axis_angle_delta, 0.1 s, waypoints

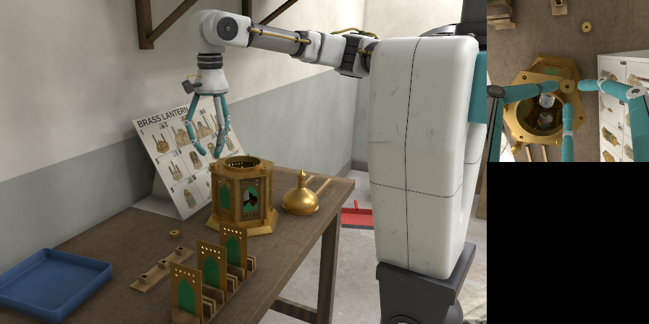R 557 -187 208, 0 0 -100, 90 -44 0, 32, tips 0 -22 200, 19 11 200, -20 11 200. Base. Camera -82 499 511, 59 -74 -33, -79 -62 -1

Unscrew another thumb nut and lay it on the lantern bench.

position: -0.2 -0.1 -3.0; rotation: -0.49 -0.36 -0.79 0.7; gripper: 3.1; thumb: 0.0 0.0 0.0; index: 0.0 0.0 0.0; middle: 0.0 0.0 0.0
base: 0.0 -0.1 0.0
